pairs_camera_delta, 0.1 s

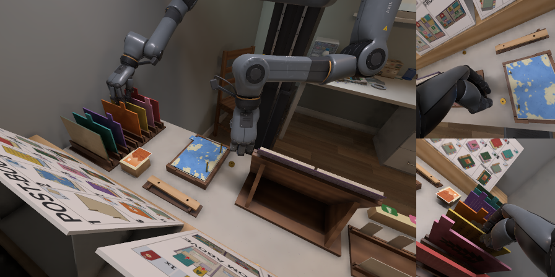R -326 -143 727, -12 81 58, -46 47 -75, 0, tips 16 39 123, 24 53 125, 6 53 124, -13 41 61. L 85 15 578, 2 42 91, 3 -91 42, 10, tips 17 -33 124, 25 -60 124, 6 -61 125, -14 -61 121. Base. Camera 513, 8 -77 -64

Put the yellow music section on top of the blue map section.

R: position x=-1 y=-2 z=-1 rotation rx=+0.1 ry=+0.1 rz=+0.0 thumb thumb_x=+6 thumb_y=+34 thumb_z=-18 index index_x=-2 index_y=-19 index_z=-9 middle middle_x=+0 middle_y=-16 middle_z=-9 ring ring_x=+0 ring_y=+1 ring_z=-3 | L: position x=+0 y=+0 z=+0 grip=+1 thumb thumb_x=+0 thumb_y=+0 thumb_z=+0 index index_x=+0 index_y=+0 index_z=+0 middle middle_x=+0 middle_y=+1 middle_z=-1 ring ring_x=+0 ring_y=+0 ring_z=+0
